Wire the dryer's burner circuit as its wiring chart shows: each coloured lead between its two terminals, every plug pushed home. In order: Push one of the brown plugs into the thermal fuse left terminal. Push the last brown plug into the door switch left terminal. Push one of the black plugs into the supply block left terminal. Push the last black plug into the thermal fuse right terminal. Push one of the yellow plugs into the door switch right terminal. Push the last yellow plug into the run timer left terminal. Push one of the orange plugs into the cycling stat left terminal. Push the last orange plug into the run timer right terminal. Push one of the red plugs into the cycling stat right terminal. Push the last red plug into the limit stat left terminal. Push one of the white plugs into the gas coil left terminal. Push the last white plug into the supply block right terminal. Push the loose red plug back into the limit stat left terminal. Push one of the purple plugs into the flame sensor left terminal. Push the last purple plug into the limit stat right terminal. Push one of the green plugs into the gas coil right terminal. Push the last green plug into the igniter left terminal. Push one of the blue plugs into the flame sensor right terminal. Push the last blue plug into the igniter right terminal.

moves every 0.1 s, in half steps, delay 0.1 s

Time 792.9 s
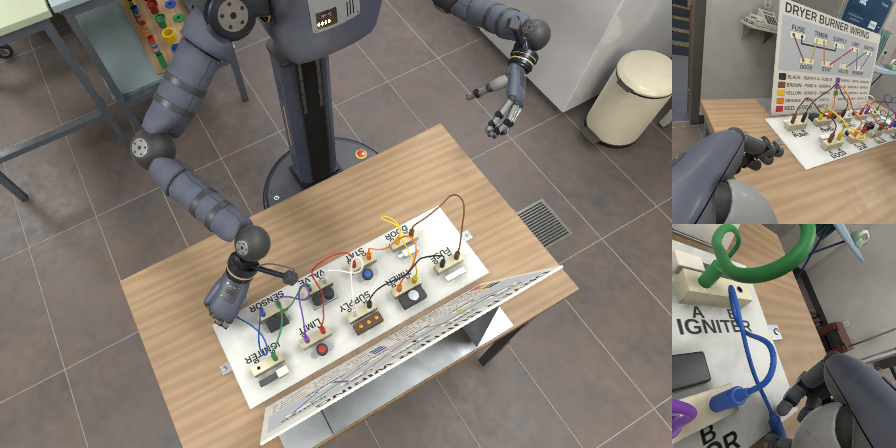C563 R427780335476597506458496409006t515532625i515564626m507544574r490540566l478539560e390724410 L576749450424559473473509596096t515512623i521394624m504394625r487393622l472396602e567746551

Rt500507499i501493499
Ri501493500
Rt500500499i500498500
Rt501504498i501494498m500500499r500500499l501500499
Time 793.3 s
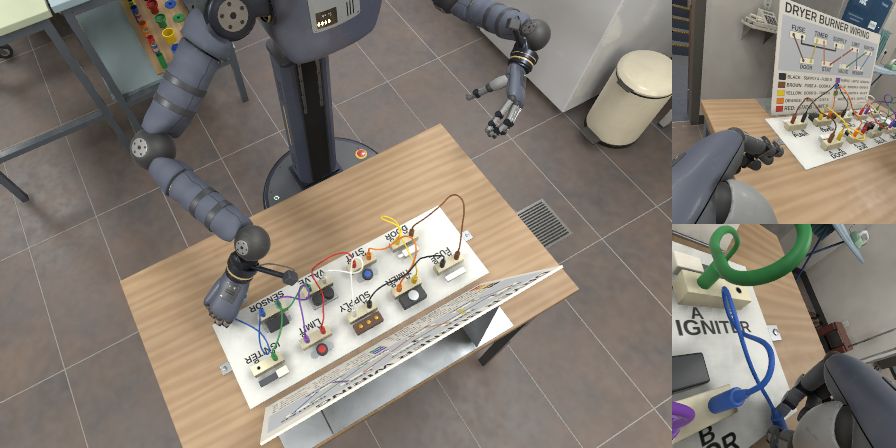C563 R427779335476597506458495409000t515537625i515562627m507544574r490540566l478539560e390724410 L576749450424559473473509596096t515512623i521394624m504394625r487393622l472396602e567746551

Rt501508497i502490496m500500497r500500497l501500497
hold
Rt501508498m500500497r500500497l501500497
Rm500500497r500500497l501501497
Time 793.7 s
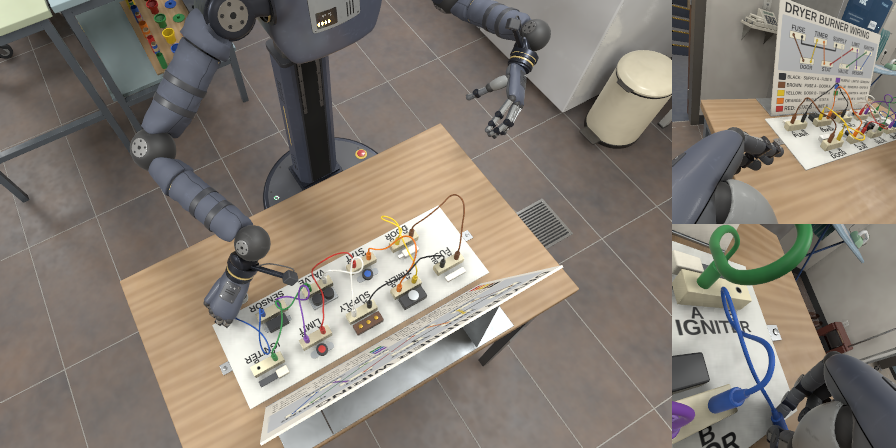C563 R427779335476597506458495409000t515538624i516560625m507544571r490540563l479539557e390724410 L576749450424559473473509596096t515512623i521394624m504394625r487393622l472396602e567746551

Rm500500497
Rm500500497r500500497l500500498
Rm500500497r500500497l500500498
hold
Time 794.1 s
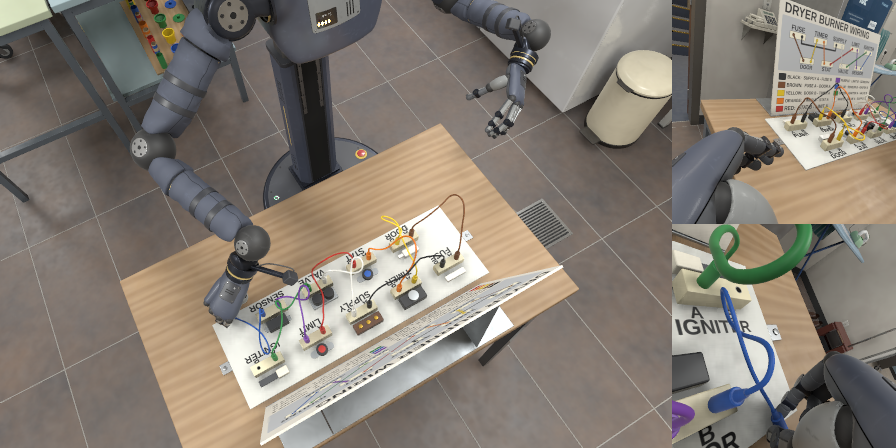C563 R427779335476597506458495409000t515538624i516560625m507544567r490540559l479539553e390724410 L576749450424559473473509596096t515512623i521394624m504394625r487393622l472396602e567746551

Rt500504499i500496499m500500499r500500499
Rt500501500i499500500m500500502r500500502l500500501
Rt500499500i500502500m500500502r500500502
Rt500497500i500503500
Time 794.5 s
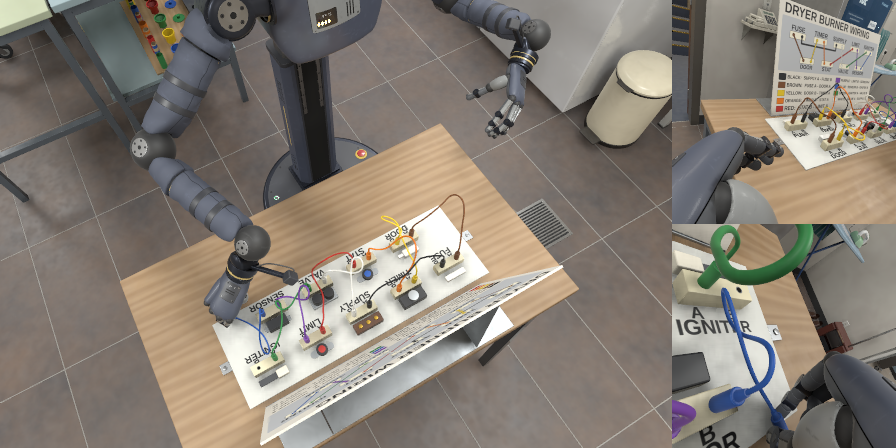C563 R427779335476597506458496409001t515537625i515561626m507544568r490540560l479540554e390724410 L576749450424559473473509596096t515512623i521394624m504394625r487393622l472396602e567746551

Rt500496500i500504500
hold
hold
Ri500504501
